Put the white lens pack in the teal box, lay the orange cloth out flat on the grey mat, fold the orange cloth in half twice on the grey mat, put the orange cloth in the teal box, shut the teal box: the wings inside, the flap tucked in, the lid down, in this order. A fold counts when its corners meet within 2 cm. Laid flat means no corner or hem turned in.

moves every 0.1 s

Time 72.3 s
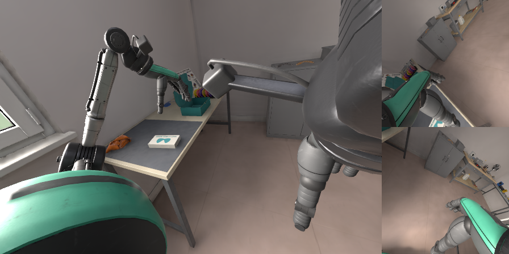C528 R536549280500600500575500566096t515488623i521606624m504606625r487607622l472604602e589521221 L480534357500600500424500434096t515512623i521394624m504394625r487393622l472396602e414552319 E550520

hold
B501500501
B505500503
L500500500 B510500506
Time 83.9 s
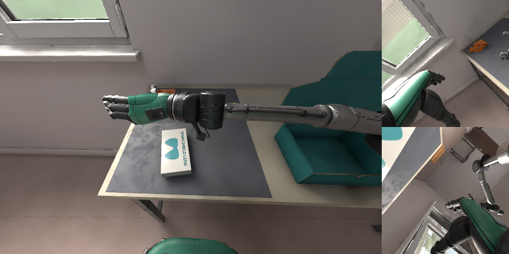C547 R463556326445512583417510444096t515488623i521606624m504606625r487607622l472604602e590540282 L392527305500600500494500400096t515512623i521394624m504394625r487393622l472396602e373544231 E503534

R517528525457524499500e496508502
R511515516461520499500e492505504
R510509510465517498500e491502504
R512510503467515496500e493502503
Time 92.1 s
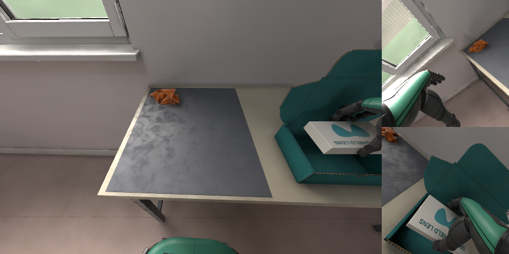C548 R600567303499600500500500600081t515499624i521594625m504595625r488595622l472592608e625524197 L392527305500600500494500400096t515512623i521394624m504394625r487393622l472396602e373544231 E503534

R519506504500504500500
R512504502500503500500
hold
R501500500t501523500
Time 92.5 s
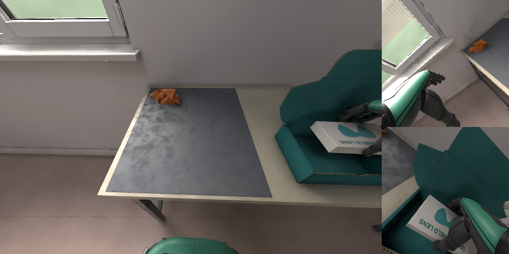C548 R606569304499600500504500600081t515499624i521594625m504595625r488595622l472592608e625524197 L392527304500600500494500400096t515512623i521394624m504394625r487393622l472396602e373544231 E503534

hold
hold
R500504500
R500509499
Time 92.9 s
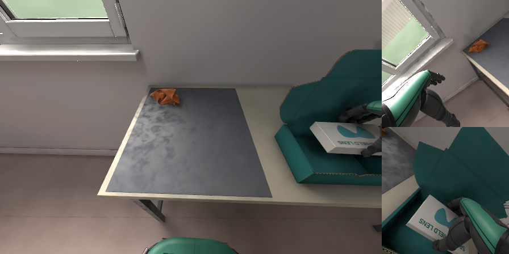C548 R606571304499600500504500600081t516499624i521595625m504595625r488595622l472592608e625524197 L392527305500600500494500400096t515512623i521394624m504394625r487393622l472396602e373544231 E503534

R500514499
R500518498
R499522498500500499500
R499524499
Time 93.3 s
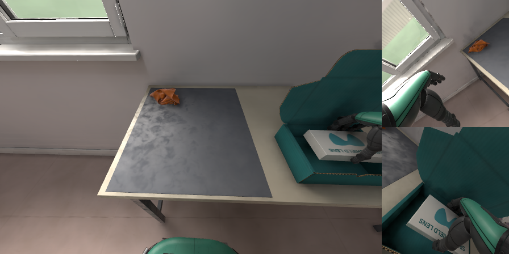C548 R606579303500600500504500600081t516499624i521595625m504595625r488595622l472592608e625523197 L392527305500600500494500400096t515512623i521394624m504394625r487393622l472396602e373544231 E503534

R499523500
R499519500
R499514499
R499510499
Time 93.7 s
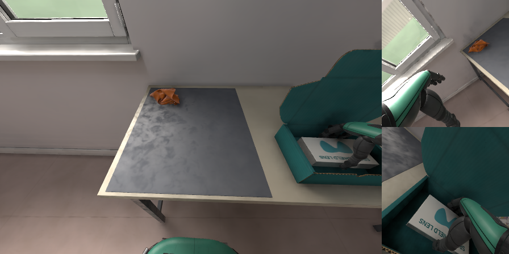C548 R605587303500600500504500600081t516499624i521595625m504595625r488595622l472592608e626523198 L392527304500600500494500400096t515512623i521394624m504394625r487393622l472396602e373544231 E503534

R499505499
hold
R500500500
hold
R500500500
R500502499500499500500
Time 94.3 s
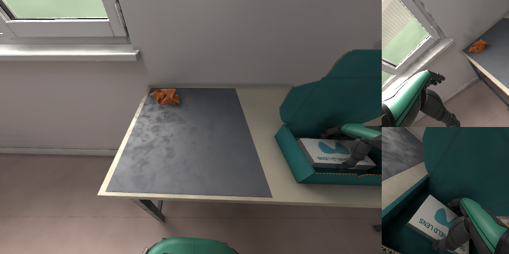C548 R605588303500600500504500600081t516499624i521595625m504595625r488595622l472592608e626523198 L392527304500600500494500400096t515512623i521394624m504394625r487393622l472396602e373544231 E503534

R500504499
R501505499
R500505500
R500504500
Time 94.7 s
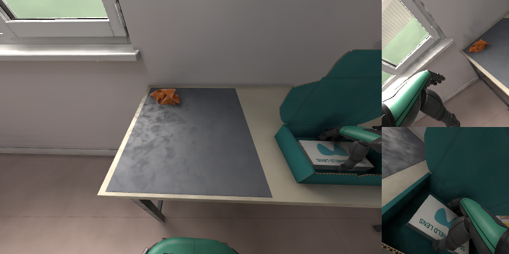C548 R605591303500600500503500600081t516499624i521595625m504595625r488595622l472592608e626523198 L392527305500600500494500400096t515512623i521394624m504394625r487393622l472396602e373544231 E503534

R500504500
R500505500t499522500i500487501m500494500
R500505501
R501504501
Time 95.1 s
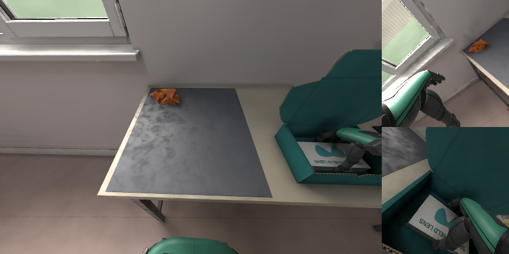C548 R605593303500600500503500600081t515499624i521594625m504595625r488595622l472592608e626523199 L392527305500600500494500400096t515512623i521394624m504394625r487393622l472396602e373544231 E503534

R501504501
R501503500499500500500
R500499499
R500499499500500500500
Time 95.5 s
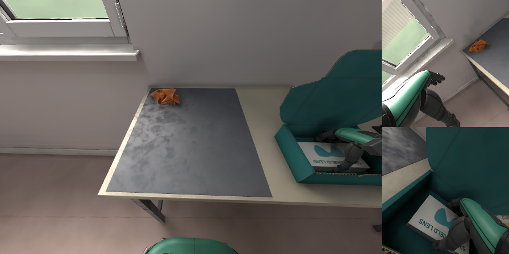C548 R606593303500600500503500600081t515498624i521594625m504595625r488595622l472592608e626523200 L392527305500600500494500400096t515512623i521394624m504394625r487393622l472396602e373544231 E503534

R500500500
hold
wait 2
Rt500512501i500494501m500497500r500498500
Rt500501500i500500501m500500501r500500501
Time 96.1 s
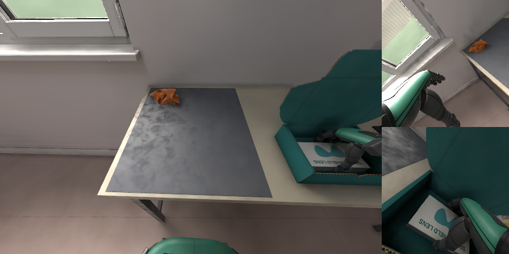C548 R605593303500600500503500600083t515497624i521596626m504596626r488596622l472592608e626523199 L392527305500600500494500400096t515512623i521394624m504394625r487393622l472396602e373544231 E503534

Rt500499500i500501500m500501500r500501500
Rt500498500i500501500m500502500r500502500l500502500
Rt500498500i500502499r500502500l500503499
Rt500498500i500503500m500503500r500503500l500504499
Rt500493500i500508500m500508500r500508500l500509496
Rt500494500i500506500m500506500l500509495
Rt500497500
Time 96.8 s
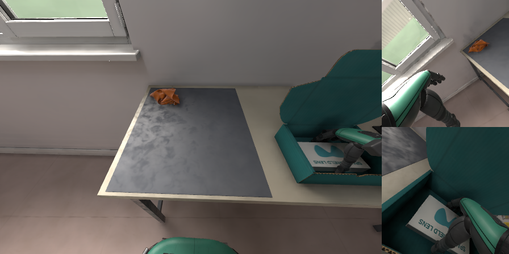C548 R605593303500600500503500600096t515489624i521603625m504603626r488603622l472600604e626523199 L392527304500600500494500400096t515512623i521394624m504394625r487393622l472396602e373544231 E503534

Rr500501500l500503498
Rl499502499
hold
hold
R500493500
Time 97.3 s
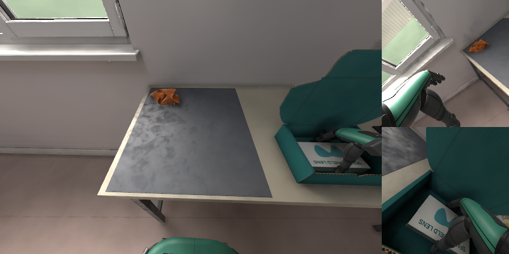C548 R605593303500600500503500600096t515490624i521604625m504603626r488605622l472602604e626523199 L392527304500600500494500400096t515512623i521394624m504394625r487393622l472396602e373544231 E503534

R501484500499500501500
R501476500
R501470500500501500500
R500463500
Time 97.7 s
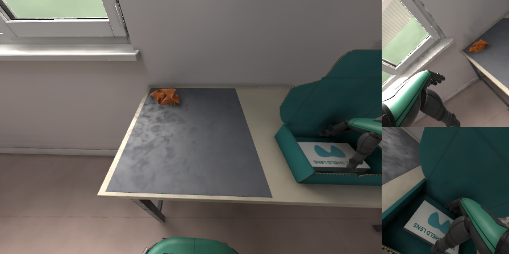C548 R606581303500600500504500600096t515490624i521604625m504603626r488605622l472602604e625522198 L392527304500600500494500400096t515512623i521394624m504394625r487393622l472396602e373544231 E503534

R499459499
R493458499500496500500
R485460499499492501500
R474465500499491501500e504508511
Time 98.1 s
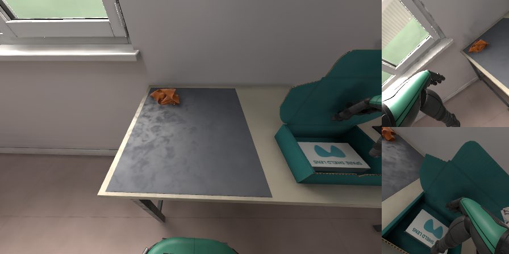C548 R601564303499600499497501600096t515490624i521604625m504603626r488605622l472602604e625522197 L392527304500600500494500400096t515512623i521394624m504394625r487393622l472396602e373544231 E503534

R465472502500491500500
R462481502500492500500
R463488502500492500500
R463493502500492500500
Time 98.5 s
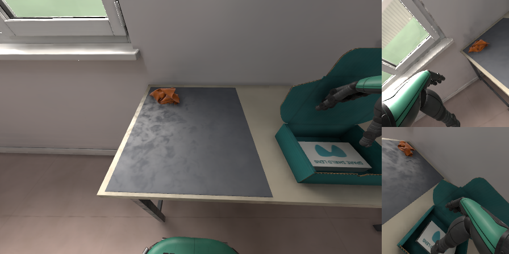C548 R585555303500600500484500599096t515490624i521604625m504603626r488605622l472602604e627525205 L392526304500600500494500400096t515512623i521394624m504394625r487393622l472396602e373544231 E503534

R463495502500492500500
R459496504500492501500
R455496506500492501500
R454495509500492500500
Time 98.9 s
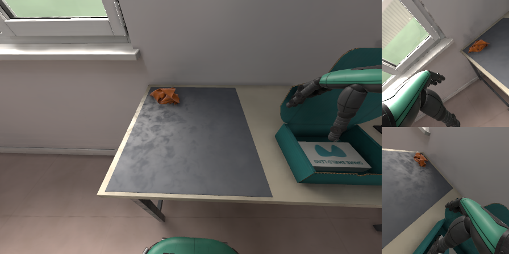C548 R566554305500600499472500596096t515490624i521604625m504603626r488605622l472602604e629529219 L392526304500600500494500400096t515512623i521394624m504394625r487393622l472396602e373544231 E503534

R454495511500493500500e494511553
R458497511500494500500
R464498509500494500500
R472500506500495500500
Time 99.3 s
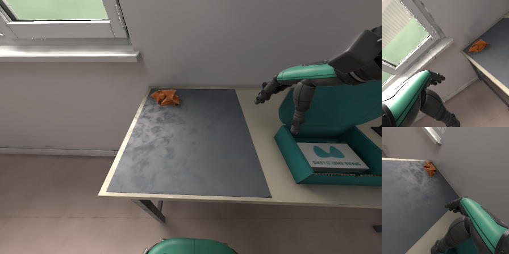C547 R549554310500600499463501593096t515490624i521604625m504603626r488605622l472602604e625535241 L392528305500600500494500400096t515512623i521394624m504394625r487393622l472396602e373545231 E503534

R480499504500497501500
R490499502
hold
hold
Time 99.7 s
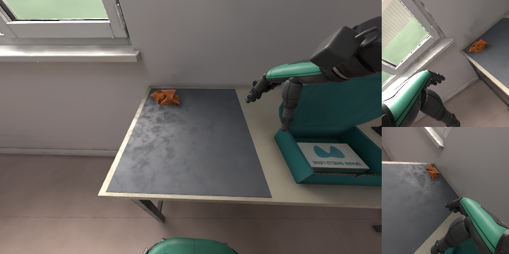C547 R545553311499600499462501592096t515490624i521604625m504603626r488605622l472602604e623536247 L392527305500600500494500400096t515512623i521394624m504394625r487393622l472396602e373545231 E503534

hold
R500500500
Li499500500m500507500r500502500
Li497500500m500533494r500520501l501508504
Li495500500m501556473r501552487l503537506
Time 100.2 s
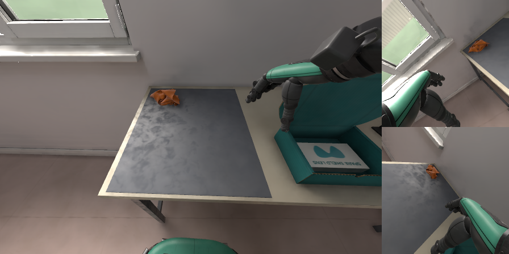C547 R545553311499600499462501592096t515490624i521604625m504603626r488605622l472602604e623536247 L392527305500600500494500400092t515512623i519394624m504415623r487405623l472400605e373545231 E503534

Li495500500m502552457r502563458l507561486
Lm502529460r502543447l507555457
Lr502515460l504527453
Lm500502491r501502486l501504471
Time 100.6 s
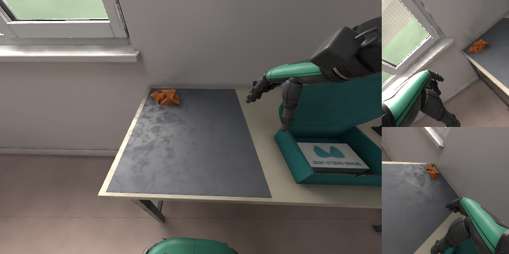C547 R545553311499600499462501592096t515490624i521604625m504603626r488605622l472602604e623536247 L392527305500600500494500400072t515512623i515395624m506456579r490460570l479462565e373545231 E503534

Lm500500494r500500498l500500493
Lt500499501i500506502m500500496r500500497l500500497
L504502502501501500500t500493502i500513502l500500498
L510504504502502500500t500488501i500516501
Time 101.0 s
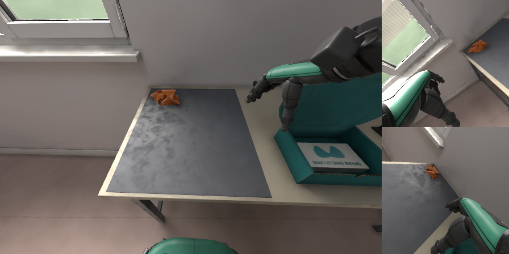C547 R545553311499600499462501592096t515490624i521604625m504603626r488605622l472602604e623536247 L393528305500600501493501400064t515509624i515404626m506456574r490460567l479461560e373545231 E503534

L517508508503503499500t500486501i500512500
L523510511505504498500i500509499
L528513514506505498500i500511500
L532516515507506498500t500497498i500512500
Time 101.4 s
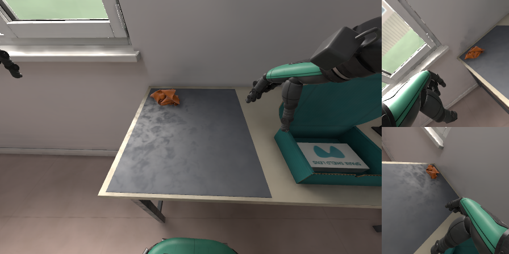C547 R545553311499600499462501592096t515490624i521604625m504603626r488605622l472602604e623536247 L404533311502600508487508401044t515496625i515419625m506457574r490460567l479461560e374548231 E503534

L532518516508507498500t500492499i500512500
L531518517508507498500t500489500i500512500
L533519519508506498500t500488500i500505500
L536520521508506498500t500489500i500505500
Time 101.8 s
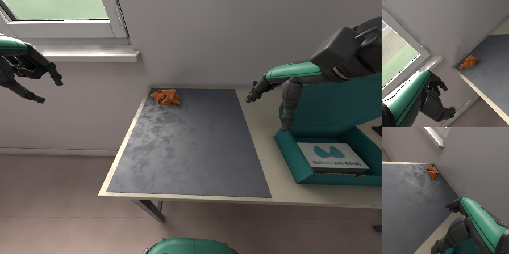C547 R545553311499600499462501592096t515490624i521604625m504603626r488605622l472602604e623536247 L419542320506598519478520404026t515485624i515430625m506457574r490460567l479461560e375552231 E503534

L536520522508507498500t500490500i500503500
L535519522509507498500t500490500
L534519522509507497500t500495499i500508498m500500499r500500499
L533519521508507497500t500501500i500501500m500499500e496482503
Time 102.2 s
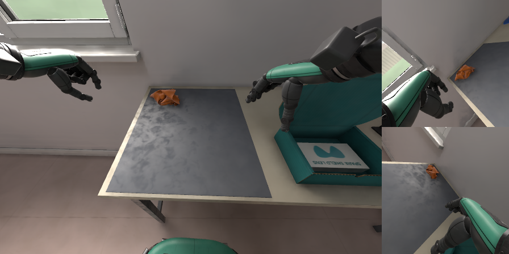C547 R545553311499600499462501592096t515490624i521604625m504603626r488605622l472602604e623536247 L434550330511595529469531410014t515475624i515436625m506457574r490460566l479461560e374549232 E503534

Re501497500 L533518521508506498500t500498500m500500501
L532517521508506498500t501490498i501508498m500500499r500500499l500499499e496446508
L530516521507506497500t500500501i500499500m500500501r500499500l500499500
L529516520506506496500t500499500i500501500m500499500
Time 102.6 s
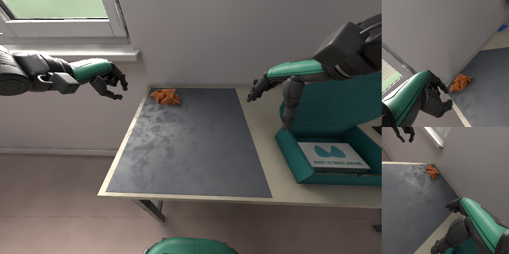C547 R545553311499600499462501592096t515490624i521604625m504603626r488605622l472602604e623534246 L448557339517591537462540417010t516472624i516437624m506456574r490460566l478460559e373524236 E503534

L530519521505506496500t499503501i499494501m500500501r500500501l500500501
L532520523505507497500
L531520522506507497500
L530520521506507496500
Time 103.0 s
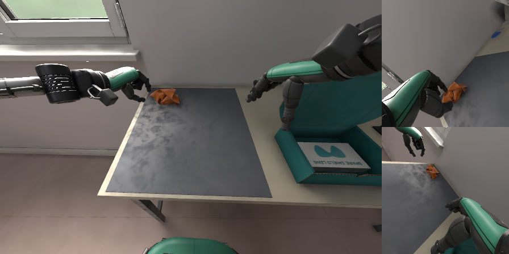C548 R545553311499600499462501592096t515490624i521604625m504603626r488605622l472602604e623534246 L461566348524588541455547424013t515473624i515434625m506456575r490460566l478461560e380512251 E503534

L529520522506506496500
L528521524505506497500
L525519523505505497500
R500500500 L521515520505504497500e512521523
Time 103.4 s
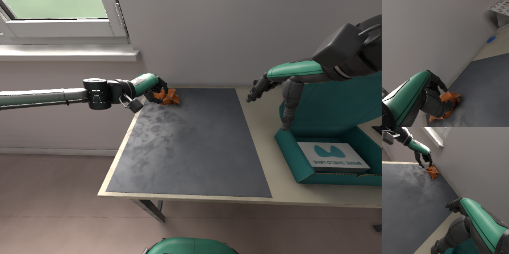C548 R545553311499600499462501592096t515490624i521604625m504603626r488605622l472602604e623534246 L473575358531584544451554431013t515473624i515433625m506456575r490460566l478461560e386521265 E503534

L516511515504503497500
L512507511503503498500e508511512
L506502506
L502501502
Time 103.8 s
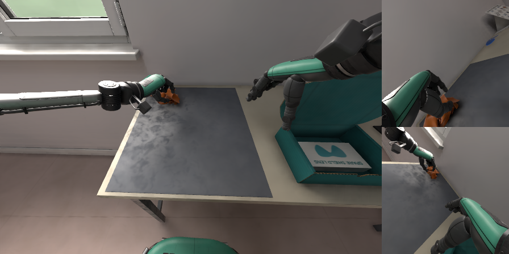C548 R545552310499600499462501592096t515490624i521604625m504603626r488605622l472602604e623534246 L478577362535582545450557435013t515473624i515433625m506456575r490460566l478461560e389525270 E503534

hold
hold
L500499500
hold
L500500500
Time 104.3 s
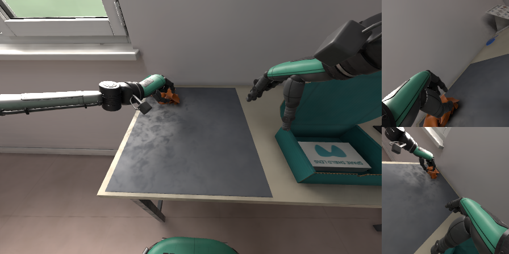C548 R545552310499600499462501592096t515490624i521604625m504603626r488605622l472602604e623534246 L478577362535582545450557435013t515473624i515433625m506456575r490460566l478461560e389525270 E503534

L501503500500498500500
L502506502500496500500
L504508504500495500500e507501507
Re499501501 L505510506500494500500
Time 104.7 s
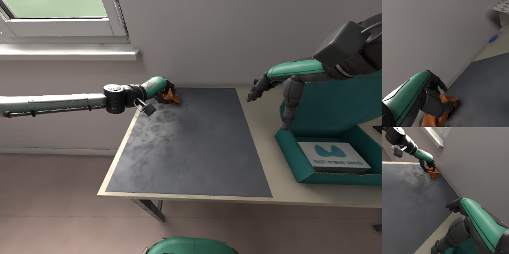C548 R545553311499600499462501592096t515490624i521604625m504603626r488605622l472602604e623534246 L479580363532582547454557432013t515473624i515433625m506456575r490460566l478461560e391527272 E503534

L506511506501492500500e511499512
L505516506500491500500
L505511508500491500500e516495514
L504512508500491500500e518493515
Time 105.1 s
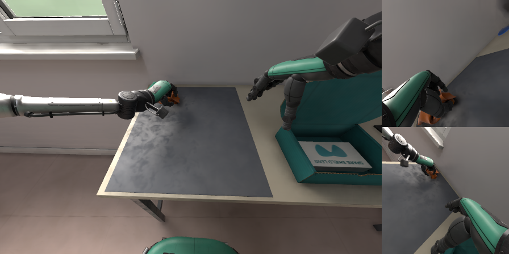C548 R545552310499600499462501592096t515490624i521604625m504603626r488605622l472602604e623534246 L481585366527582550463557427013t515473624i515433625m506456575r490460566l478461560e396526277 E503534

L505511508501492501500e519494514
L505513508500494501500e518496513
L505509510e518494512
L504510511
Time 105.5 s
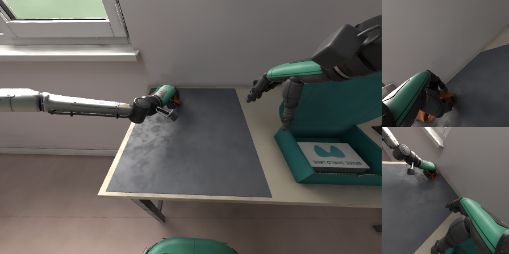C548 R545553311499600499462501592096t515490624i521604625m504603626r488605622l472602604e623535247 L482591370522582553469557424013t515473624i515433625m506456575r490460566l478461560e404524284 E503534

L503502512
L502501510
L501500508e507499504
L500500506
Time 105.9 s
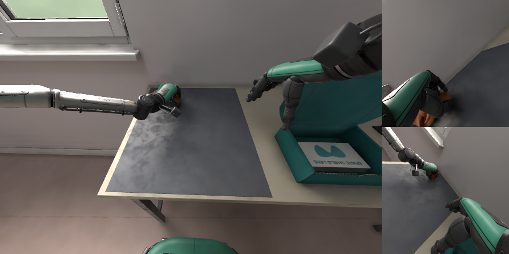C548 R545553311499600499462501592096t515490624i521604625m504603626r488605622l472602604e623535247 L484592375522582553469557424013t515473624i515433625m506456575r490460566l478461560e407524286 E503534

L500500503
hold
hold
L500500502
L499500504
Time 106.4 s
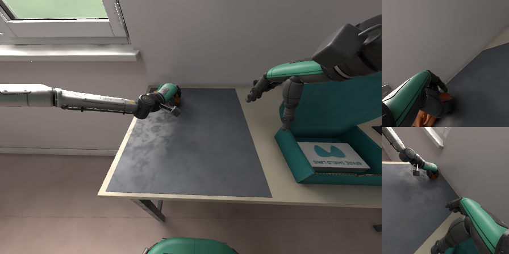C548 R545553311499600499462501592096t515490624i521604625m504603626r488605622l472602604e623535247 L483592376522582553469557424012t515472624i515433625m506456575r490460566l478461560e408524286 E503534

L499500504
L498499504t500501500
hold
L500500501
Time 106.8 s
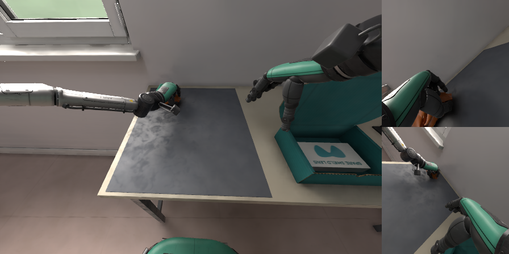C548 R545553311499600499462501592096t515490624i521604625m504603626r488605622l472602604e623535246 L483592378522582553469557424013t515473624i515433625m506456575r490460566l478461560e408524286 E503534

Lt500499500
Lt500495499i500504499m500500498r500500499l501500499
Lt501491498i501508498m500500497r500500497l501500497
L500499500t501490498i501508498m500500497
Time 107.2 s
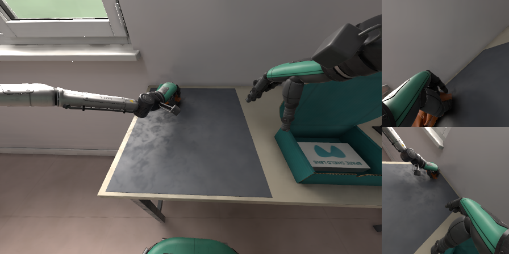C548 R545553311499600499462501592096t515490624i521604625m504603626r488605622l472602604e623535246 L483592378522582553469557424004t516467623i516439624m506456572r490460565l479461558e409525286 E503534

Lt501494499m500500497r500500497
Lt500499500i500500501m500500497r500500497l500500498
Lt499502501i499498501m500500497r500500497l500500498
L500499500t499503501i499497501m500500497r500500497l500500498
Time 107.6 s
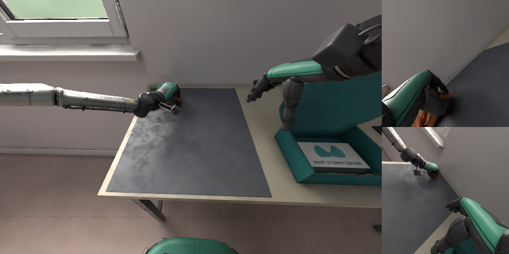C548 R545553311499600499462501592096t515490624i521604625m504603626r488605622l472602604e623535246 L483592378522582553469557424002t515465623i516440624m506456568r490460561l479460555e408525286 E503534

Lr500499499l500499499
Lt500502501m500500501
Li500499501r500499501l500500501
Lt500502501i500499501m500500503r500500502l500501502
Lt501494499i501506499
Lt502481493i503519493m499500500l501500500
Lt503469486i505529486m500500497r499499498l501499498
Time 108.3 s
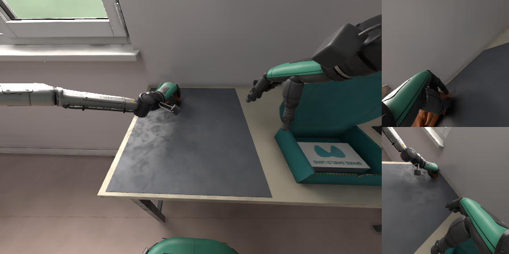C548 R545553311499600499462501592096t515490624i521604625m504603626r488605622l472602604e623535246 L483592378522582553469557424000t516461623i517445623m506456570r490459562l479461556e409524286 E503534

Lt503471485i505526485r500500497
Lt503473486i505525486m500500497r500500497l500500498
Lm500500497r500499497l500500498
Lt503473486i505526486m500500497r500499497l500500498
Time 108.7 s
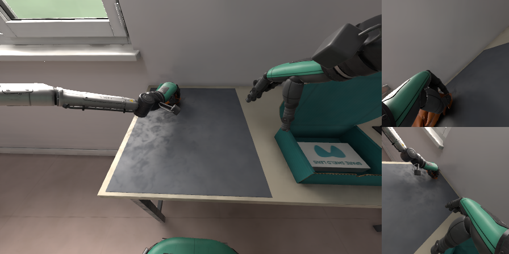C548 R545553311499600499462501592096t515490624i521604625m504603626r488605622l472602604e623535246 L483592378522582553469557424000t517459622i517446623m506456566r490459559l479460554e409524286 E503534

Lt503472486m500500497l500499498
Li505527486m500499498r500499498
Lt503472485i506527485m500499498l500499499
Lt503471485i506528485r499499499l500499499
Li506528484
hold
Lt503470484
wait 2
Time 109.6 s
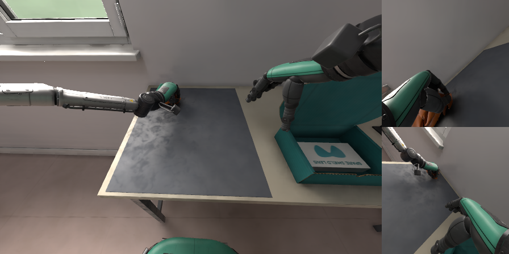C548 R545553311499600499462501592096t515490624i521604625m504603626r488605622l472602604e623535246 L483592378522582553469557424000t516459623i517446624m507455563r490457556l478458551e409524286 E503534

L500495499
L500490498500501500500
L500485497499502500500
L500482496499503500500
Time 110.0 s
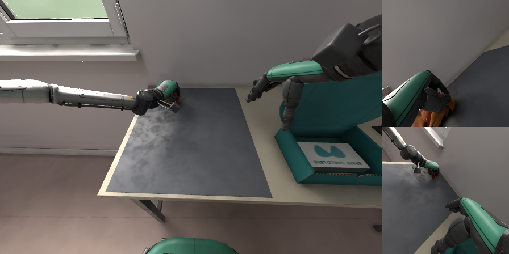C548 R545553311499600499462501592096t515490624i521604625m504603626r488605622l472602604e623535246 L483588377522582552468557424000t516459623i517446624m507455563r490457556l478458551e408522285 E503534

L499478494499504501500
L499474493498504501500
L499473492499504500500
L500474491499504500500
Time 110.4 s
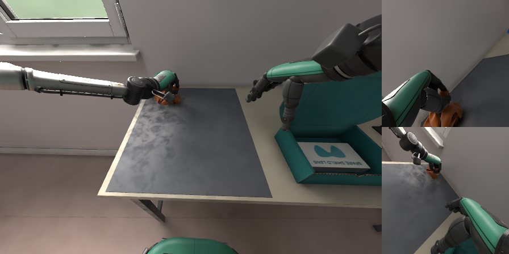C548 R545553311499600499462501592096t515490624i521604625m504603626r488605622l472602604e623535246 L483578374525583550463556426000t516459623i517446624m507455563r490457556l478458551e405514282 E503534

L500474491500504500500
L500473491500504500500
L501475490500504500500
L503476489501504500500
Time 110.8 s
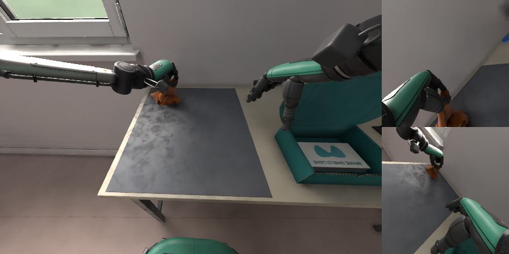C548 R545553311499600499462501592096t515490624i521604625m504603626r488605622l472602604e623535246 L483567370528583548458556428000t516459623i517446624m507455563r490457556l478458551e402507277 E503534

L503476488501504500500
L503475488500504499500
L504474488500504499500
L505474489500504500500
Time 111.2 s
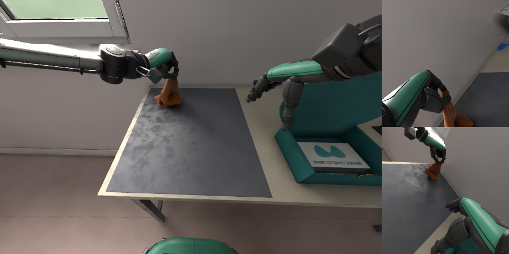C548 R545553311499600499462501592096t515490624i521604625m504603626r488605622l472602604e623535246 L485556365531582547455557431000t516459623i517446624m507455563r490457556l478458551e400500272 E503534

L504475489501504500500
L503476489501504500500
L502475489500503500500
L502474489500503499500
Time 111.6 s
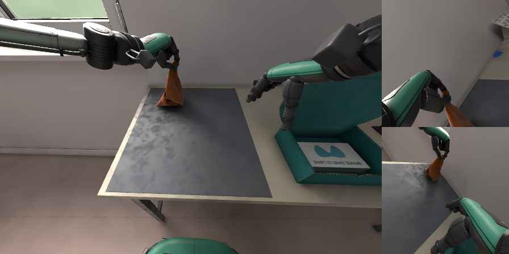C548 R545553311499600499462501592096t515490624i521604625m504603626r488605622l472602604e623535246 L486545360534582546451557434000t517459623i517446624m507455563r490457556l478458551e400493266 E503534

L502474488501503499500
L501475488502502499500
L502475488502502499500
L501474490501502499500
